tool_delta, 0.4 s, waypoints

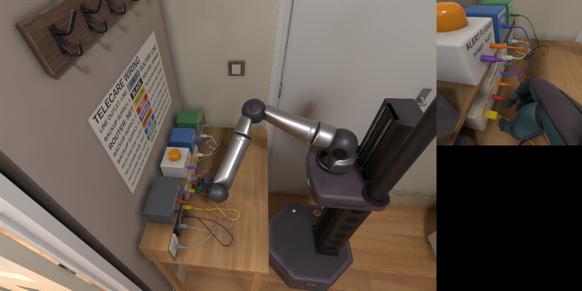R -154 968 634, -58 81 10, 25 5 97, 12, tips 15 28 125, 15 66 126, 6 44 74, -10 40 66, -21 39 60. Base. Camera 1845, -5 73 68, 100 6 0

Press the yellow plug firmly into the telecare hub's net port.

R503502526500500500501t500499500i500500500m500500500r500500500l500500500 B500500500
